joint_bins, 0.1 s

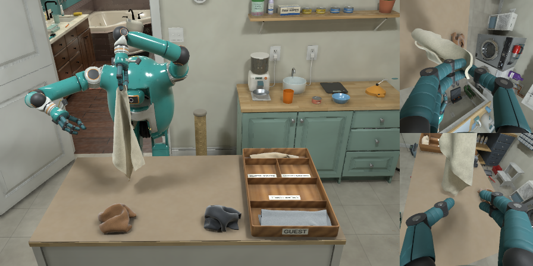R joints 57 73 -24 99 119 -58 33, 540 -191 1104, 33 81 -48, 94 -22 27, 43, tips 0 -30 145, 12 31 147, -12 31 147. L joints 130 41 -65 72 -97 99 59, 569 35 1307, 58 0 -82, 82 0 58, 1, tips 0 9 144, 12 -8 145, -12 -8 145. Torso joints 465. Base. Camera 2011 377 1878, -87 -1 -48, 0 100 -3

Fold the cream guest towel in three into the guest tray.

123 127 130 128 132 131 130 86 128 126 129 128 128 128 128 128 128 128 128 128 128 128 128 128 0 128 128 128 128 128 128 128 128 128 128 128 128 128
